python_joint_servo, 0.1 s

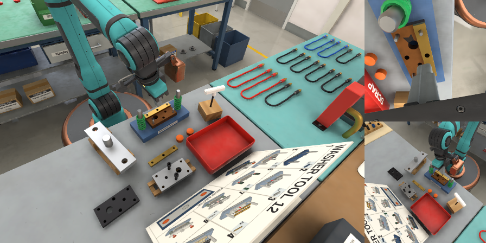R joints -12 -17 118 13 79 -88, 458 137 93, -4 22 -97, -99 -14 1, 0. Camera 892 -63 575, -51 37 -77, 52 85 6
arm.servo_j([-0.212, -0.305, 2.065, 0.232, 1.374, -1.542])
arm.gripper.move(0.000)

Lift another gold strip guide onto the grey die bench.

arm.servo_j([-0.213, -0.310, 2.071, 0.232, 1.370, -1.542])
